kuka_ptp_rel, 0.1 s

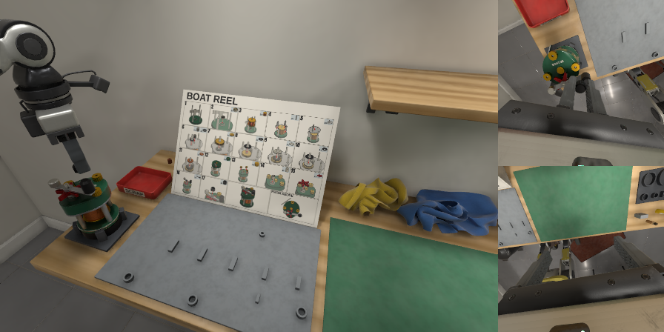R joints 131 64 -98 100 -66 116 -140, 370 -330 362, 0 0 -100, 0 -100 0, 110. L joints 121 72 -115 92 100 -94 -19, 428 425 211, 0 -1 -100, -61 -79 1, 19. Torso joints 417. Base. Head 13 36. Camera 125 20 480, 79 18 -58, 23 -97 0

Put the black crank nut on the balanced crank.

L: PTP_REL {A1 -0.84, A2 1.10, A3 -0.02, A4 -1.15, A5 -0.87, A6 0.53, A7 -0.51}
L: GRIP(0.0)
